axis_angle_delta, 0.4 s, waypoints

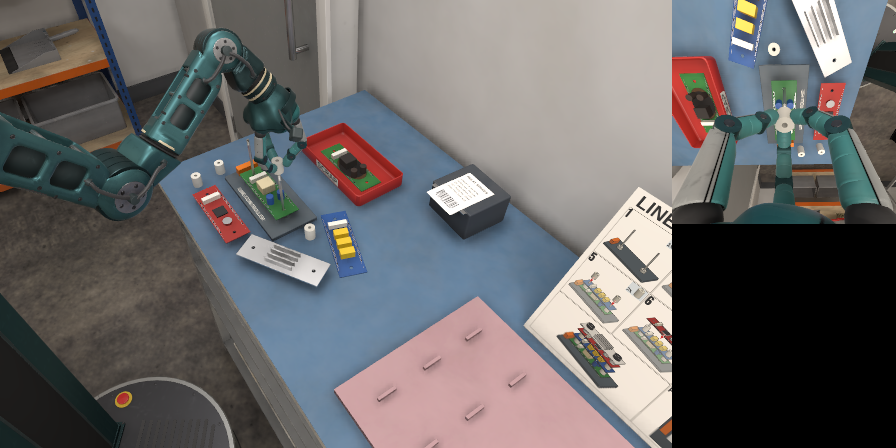R 430 333 161, 0 0 -100, -100 -4 0, 16, tips 0 -16 152, 15 8 152, -13 8 152. Base. Camera 544 -406 790, 0 67 -74, 100 -1 -1

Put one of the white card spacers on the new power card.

position: 0.0 0.0 -0.9; gripper: 0.1; thumb: 0.0 1.0 -0.4; index: -1.4 -0.8 -0.8; middle: 1.4 -0.7 -0.7
base: 0.0 0.0 0.0
